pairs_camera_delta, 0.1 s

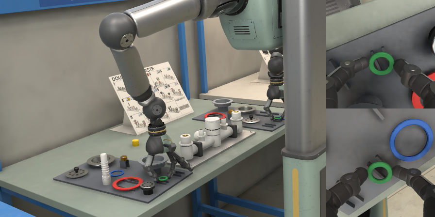R 520 34 2104, 8 96 25, 98 -12 15, 30, tips 0 -25 144, 23 94 136, 0 22 146, -23 96 135. L -1 227 1550, 12 97 19, -88 19 -43, 30, tips 0 26 145, 23 -96 134, 0 -22 146, -23 -96 135. Base. Camera 641, -9 -96 -25

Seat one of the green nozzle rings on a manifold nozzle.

R: position x=-1 y=-10 z=-3 grip=-15 thumb thumb_x=+0 thumb_y=+2 thumb_z=-1 index index_x=+0 index_y=+3 index_z=-3 middle middle_x=+0 middle_y=-4 middle_z=-1 ring ring_x=+0 ring_y=+1 ring_z=-1 | L: position x=+0 y=-10 z=-3 rotation rx=-0.1 ry=+0.0 rz=+0.0 grip=-15 thumb thumb_x=+0 thumb_y=-3 thumb_z=-1 index index_x=+0 index_y=+4 index_z=+3 middle middle_x=+0 middle_y=+3 middle_z=-1 ring ring_x=+0 ring_y=+3 ring_z=+2 | base forward=+0 left=+0 turn_left=+0.0
